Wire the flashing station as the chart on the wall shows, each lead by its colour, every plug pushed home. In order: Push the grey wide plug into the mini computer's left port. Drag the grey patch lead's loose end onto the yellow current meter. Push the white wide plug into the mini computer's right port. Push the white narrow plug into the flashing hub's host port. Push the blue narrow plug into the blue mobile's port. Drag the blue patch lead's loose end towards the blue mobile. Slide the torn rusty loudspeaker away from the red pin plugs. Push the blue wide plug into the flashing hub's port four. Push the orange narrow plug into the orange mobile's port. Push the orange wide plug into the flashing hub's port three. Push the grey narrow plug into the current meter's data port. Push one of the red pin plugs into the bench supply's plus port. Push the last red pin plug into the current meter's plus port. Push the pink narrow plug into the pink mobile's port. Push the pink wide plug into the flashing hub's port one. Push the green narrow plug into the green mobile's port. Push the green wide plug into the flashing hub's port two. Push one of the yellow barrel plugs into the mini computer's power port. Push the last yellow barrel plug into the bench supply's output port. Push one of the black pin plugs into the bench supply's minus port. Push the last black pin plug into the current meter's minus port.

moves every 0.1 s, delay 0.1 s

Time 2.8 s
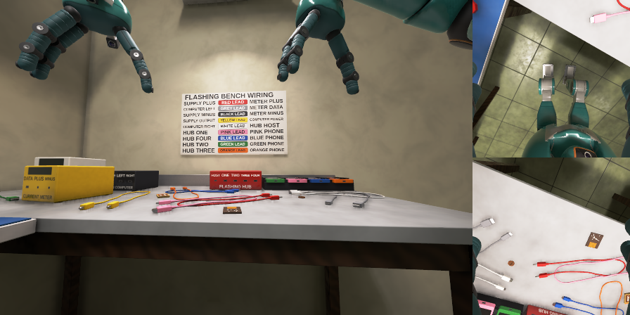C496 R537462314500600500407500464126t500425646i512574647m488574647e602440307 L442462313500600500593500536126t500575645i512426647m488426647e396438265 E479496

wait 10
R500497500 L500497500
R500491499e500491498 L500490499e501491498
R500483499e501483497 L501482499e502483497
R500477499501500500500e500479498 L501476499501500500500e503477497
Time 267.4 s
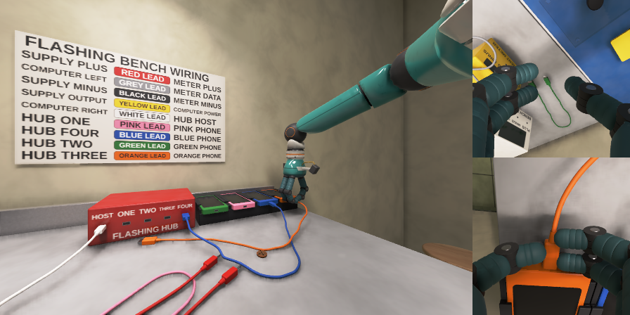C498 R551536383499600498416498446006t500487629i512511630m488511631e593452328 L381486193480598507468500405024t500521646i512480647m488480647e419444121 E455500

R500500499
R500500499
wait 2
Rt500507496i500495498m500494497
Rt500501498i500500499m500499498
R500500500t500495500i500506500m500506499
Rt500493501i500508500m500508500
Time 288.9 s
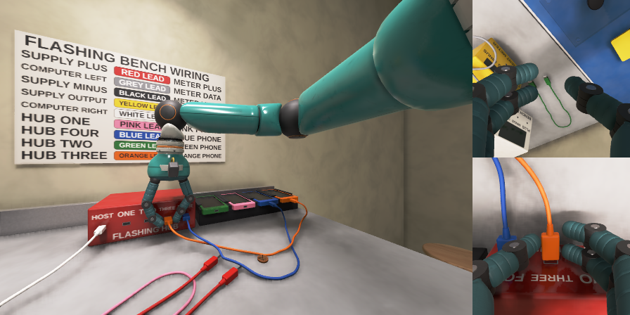C498 R462533342497600499414497449018t500482646i512518646m488517646e538475346 L381487193480598507468500405024t500521646i512480647m488480647e419444120 E455500

hold
Rt500504500i500497500m500497500
Rt500505500i500496500
Rt500505500i500496500m500496500
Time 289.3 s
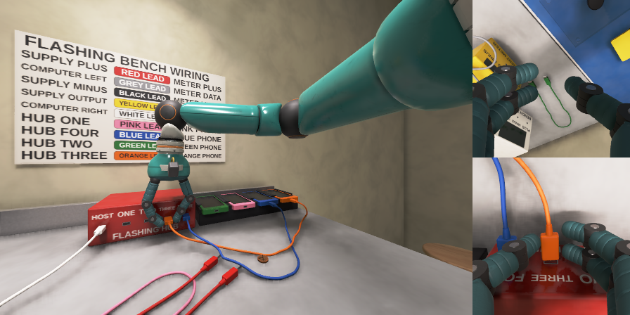C498 R462533341497600499414497449017t500482646i512517646m488516646e538475346 L381487193480598507468500405024t500521646i512480647m488480647e419444120 E455500

Rt500499499i500496500m500496500
Ri500496500m500501500
Rt500498500i500495500
Ri500495500
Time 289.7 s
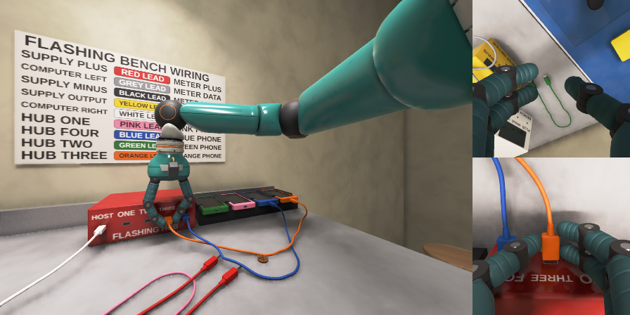C498 R462533341497600499414497449014t500482645i512513647m488515647e538475346 L381487193480598507468500405024t500521646i512480647m488480647e419444121 E455500

Rt500504499i500499499m500497499
Rt500507497i500498498m500494498
Rt500507497
Rt500507498i500496499m500495499
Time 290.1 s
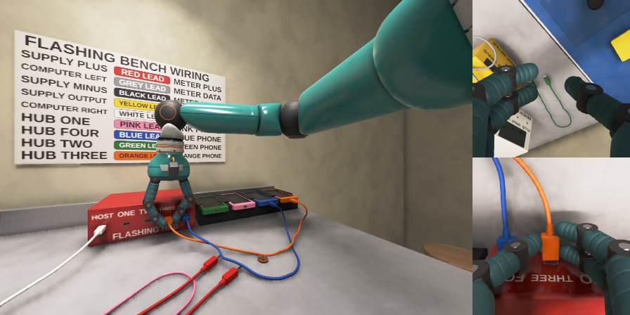C498 R462533341497600499414497449012t500484645i512512646m488514646e538475346 L381487193480598507468500405024t500521646i512480647m488480647e419444120 E455500

Rt500507498i500495499m500494499
Rt500508497i500494498m500493498
hold
R499500502m500492497
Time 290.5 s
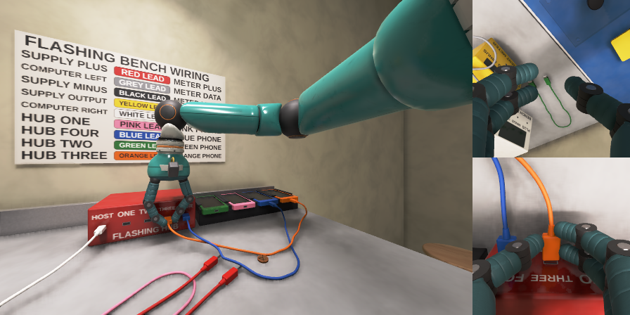C498 R462533341497600499414497449010t500485645i512510646m488514646e538475346 L381487193480598507468500405024t500521646i512480647m488480647e419444121 E455500

R499500503i500495498m500493498
R498500504t500508497i500494498m500492498
R498499505t500509496m500491497
R497499506t500511496i500492497m500490497
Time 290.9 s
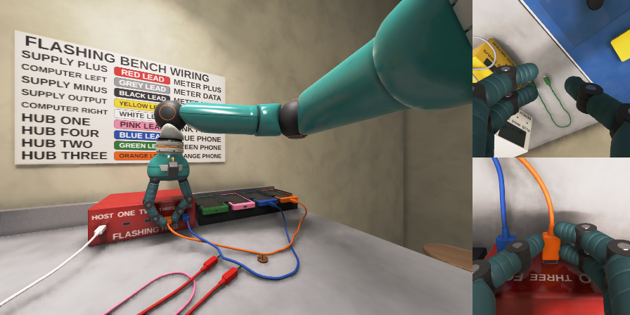C498 R462533342497600499414497449010t500485645i512510646m488514646e538475346 L381487193480598507468500405024t500521646i512480647m488480647e419444121 E455500

R497500507m500490496
R497500507
R498500506
hold
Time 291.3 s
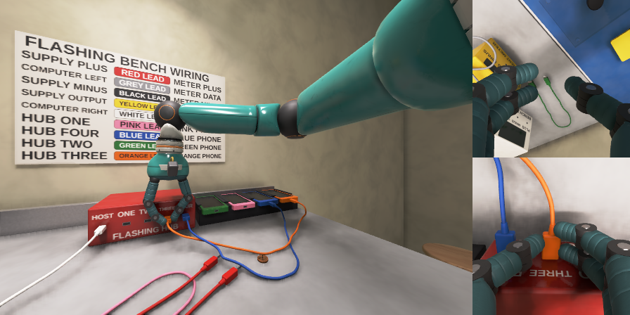C498 R461532343497600499414497449009t500485645i512510646m488513646e537475346 L381487193480598507468500405024t500521646i512480647m488480647e419444121 E455500

hold
R498500505
R497500506
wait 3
R498499505
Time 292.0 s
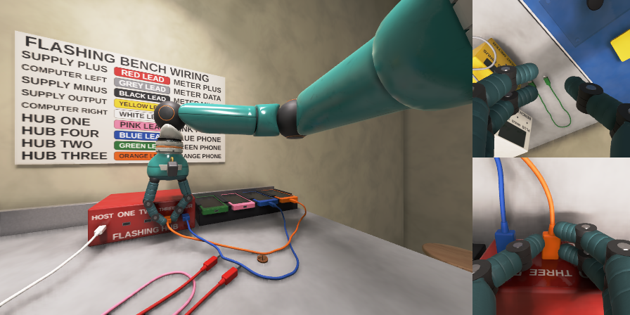C498 R461532343497600498414497449009t500485645i512510646m488513646e537475346 L381487193480598507468500405024t500521646i512480647m488480647e419444121 E455500

R499499503
R499499502
R500500501
hold
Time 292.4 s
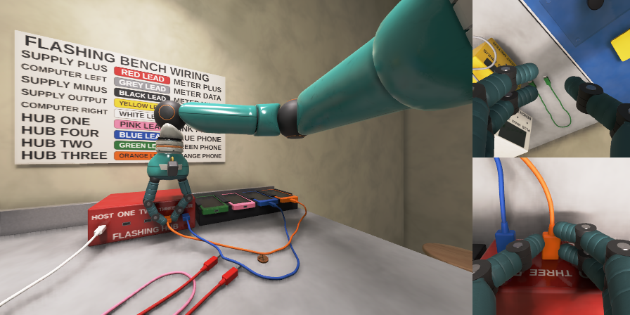C498 R461532343497600499414497449009t500485645i512510646m488513646e537475346 L381487193480598507468500405024t500521646i512480647m488480647e419444121 E455500

R499500501
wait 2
R500500500
R501500499
Rt500509496i500493497m500491497
Rt500508497i500495498m500493497
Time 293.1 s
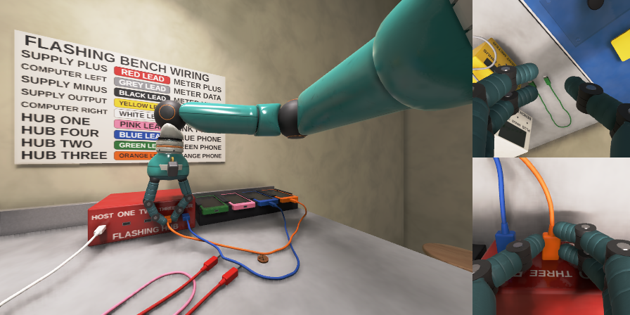C498 R461532342497600499414497449009t500485645i512510646m488513646e538475346 L381487193480598507468500405024t500521646i512480647m488480647e419444120 E455500

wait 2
Rt500506498i500496499m500493498
R500499498t500502499i500501500m500498499
Rt500497500i500506500m500503500
Rt500495500i500508500m500504500
Rt500496501i500508501m500505500
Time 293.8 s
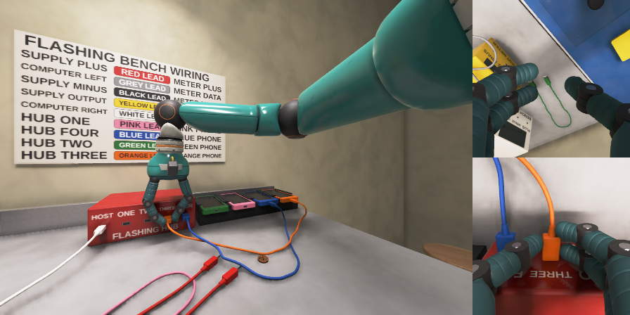C498 R461532342497600499414497449013t500483645i512513646m488515646e538475346 L381487193480598507468500405024t500521646i512480647m488480647e420444120 E455500

R500500500i500505501m500503500
hold
hold
R501497500
R501493500
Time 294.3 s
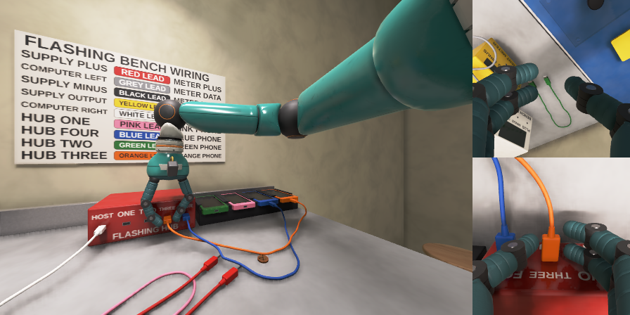C498 R461532342497600499414497449021t500480646i512519647m488519646e538475346 L381487193480598507468500405024t500521646i512480647m488480647e419444120 E455500

R500487500
R500483499
R501478496
R503474493
